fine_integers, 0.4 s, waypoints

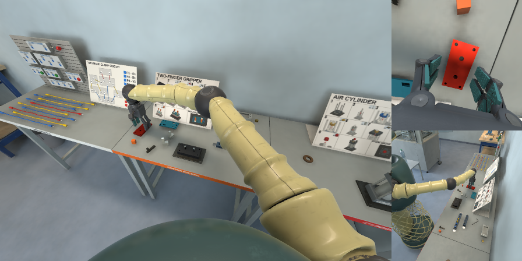R 870 255 44, 0 -1 -100, 51 86 -1, 75. Base. Head -6 45. Camera 131 -8 705, 70 -7 -71, -11 -99 0
87035,25490,4372,-8384,-30275,90,7520,0,0,0,-1055,7901

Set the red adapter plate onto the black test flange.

87144,25762,1944,-8225,-30389,102,7523,11,0,0,-1051,7901
